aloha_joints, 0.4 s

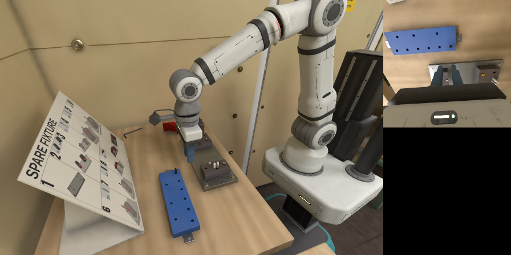R joints 10 15 103 0 62 -1, 535 -83 97, -1 0 -100, -15 -99 0, 20. Torso joints 399. Camera 722 318 473, -38 -76 -53, -89 46 -2
[0.171, 0.269, 1.805, -0.005, 1.080, -0.017, 0.18, 0.399]

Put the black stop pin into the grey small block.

[0.195, 0.405, 1.665, -0.007, 1.077, -0.040, 0.18, 0.399]
